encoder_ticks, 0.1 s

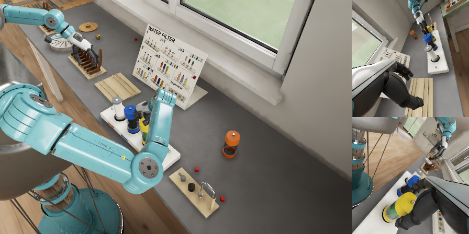R joints 40 48 -46 103 86 -71 -52, 408 -184 155, -1 0 -100, 3 100 0, 77, tips 15 1 124, 23 93 125, 6 93 125. L joints 73 73 -81 117 87 -47 -13, 422 252 234, 0 0 -100, -58 82 0, 62, tips 15 -8 125, 24 -85 126, 6 -85 126. Torso joints 384. Base. Camera 2 -773 948, 48 49 -73, 71 -70 0
2507,2590,1520,3216,3027,1235,1461,77,15,1,124,23,93,125,6,93,125,2881,2875,1131,3383,3042,1512,1895,62,15,-8,125,24,-85,126,6,-85,126,384,0,0,2048

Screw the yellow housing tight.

2558,2546,1495,3138,3084,1135,1289,77,15,1,124,23,93,125,6,93,125,2880,2875,1131,3382,3043,1513,1894,62,15,-8,125,24,-86,126,6,-86,126,384,0,0,2048
